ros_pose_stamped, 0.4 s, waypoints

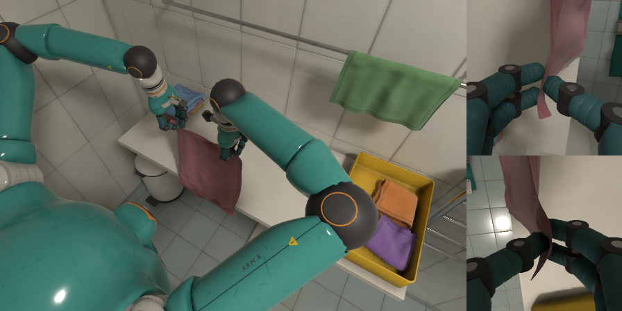R 456 -73 1091, 16 9 -98, 98 6 17, 0, tips 0 -5 142, 12 6 145, -12 7 145. L 444 128 1092, 18 -6 -98, -98 -6 -18, 0, tips 0 7 144, 12 -8 146, -12 -8 145. Base. Camera 94 -349 1667, 48 37 -79, 58 -81 -2
right_pose: {position: {x: 0.4560, y: -0.0730, z: 1.0910}, orientation: {x: 0.680, y: 0.727, z: 0.089, w: 0.029}}
right_gripper: {position: 0.0000}
right_thumb: {thumb_x: 0.0000, thumb_y: -0.0048, thumb_z: 0.1424}
right_index: {index_x: 0.0115, index_y: 0.0064, index_z: 0.1450}
right_middle: {middle_x: -0.0115, middle_y: 0.0066, middle_z: 0.1452}
left_pose: {position: {x: 0.4445, y: 0.1282, z: 1.0919}, orientation: {x: -0.724, y: 0.683, z: -0.089, w: 0.040}}
left_gripper: {position: 0.0000}
left_thumb: {thumb_x: 0.0000, thumb_y: 0.0074, thumb_z: 0.1439}
left_index: {index_x: 0.0115, index_y: -0.0078, index_z: 0.1457}
left_middle: {middle_x: -0.0115, middle_y: -0.0080, middle_z: 0.1454}
base: {forward: 0.0000, left: 0.0000, turn_left: 0.000}

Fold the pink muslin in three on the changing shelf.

right_pose: {position: {x: 0.4821, y: -0.0705, z: 1.0854}, orientation: {x: 0.680, y: 0.727, z: 0.091, w: 0.030}}
right_thumb: {thumb_x: 0.0000, thumb_y: 0.0026, thumb_z: 0.1389}
right_index: {index_x: 0.0115, index_y: -0.0011, index_z: 0.1418}
right_middle: {middle_x: -0.0115, middle_y: -0.0010, middle_z: 0.1421}
left_pose: {position: {x: 0.4711, y: 0.1303, z: 1.0870}, orientation: {x: -0.724, y: 0.684, z: -0.088, w: 0.040}}
left_thumb: {thumb_x: 0.0000, thumb_y: -0.0037, thumb_z: 0.1386}
left_index: {index_x: 0.0115, index_y: 0.0016, index_z: 0.1417}
left_middle: {middle_x: -0.0115, middle_y: 0.0006, middle_z: 0.1421}
base: {forward: 0.0000, left: 0.0001, turn_left: 0.000}
